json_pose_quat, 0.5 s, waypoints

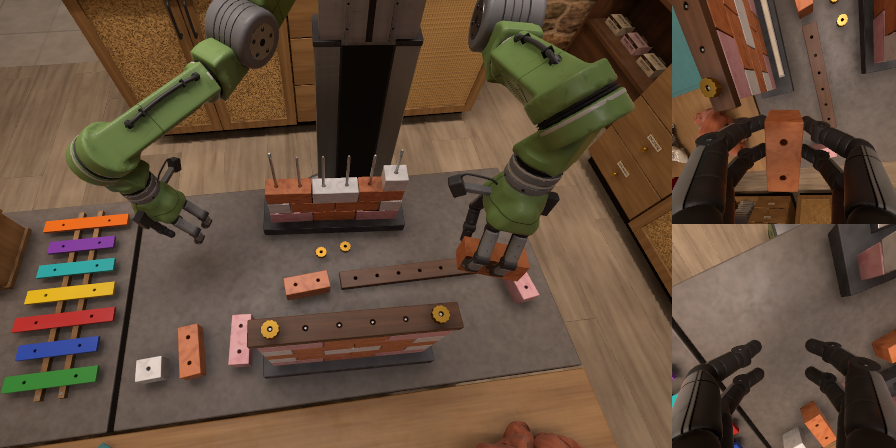R 386 -418 108, -2 15 -99, 32 94 13, 48, tips 18 -32 147, 18 32 146, -18 33 147, -18 -32 147. L 536 110 278, 21 -8 -97, -95 23 -22, 33, tips 18 24 146, 18 -25 146, -18 -25 146, -18 25 146. Base. Camera 752 -138 782, -48 5 -88, 5 100 2
{"right": {"position": [0.386, -0.418, 0.108], "rotation": [0.022, -0.163, -0.984, -0.070], "gripper": 0.048, "thumb": [0.018, -0.032, 0.147], "index": [0.018, 0.032, 0.146], "middle": [-0.018, 0.033, 0.147], "ring": [-0.018, -0.032, 0.147]}, "left": {"position": [0.536, 0.110, 0.278], "rotation": [0.057, -0.615, 0.781, -0.096], "gripper": 0.033, "thumb": [0.018, 0.024, 0.146], "index": [0.018, -0.025, 0.146], "middle": [-0.018, -0.025, 0.146], "ring": [-0.018, 0.025, 0.146]}, "base": [0.000, 0.000, 0.000]}

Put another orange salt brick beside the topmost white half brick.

{"right": {"rotation": [0.021, -0.163, -0.984, -0.070]}, "left": {"position": [0.427, 0.021, 0.317], "rotation": [0.042, -0.659, 0.747, -0.081], "gripper": 0.019, "thumb": [0.018, -0.003, 0.134], "index": [0.018, 0.014, 0.126], "middle": [-0.018, 0.014, 0.127], "ring": [-0.018, -0.014, 0.126]}}
